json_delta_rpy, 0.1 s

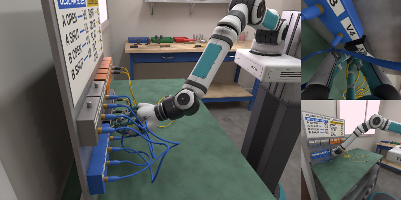R 747 421 124, 89 -12 -45, -4 -98 17, 13, tips 0 -15 147, 12 -4 147, 7 10 147, -10 14 147, -17 -5 147. Base. Camera 638 1001 520, 1 -90 -45, -100 -1 1

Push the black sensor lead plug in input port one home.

{"arm": {"position": {"x": 2.1, "y": -0.4, "z": 0.4}, "grip": 0.06}}
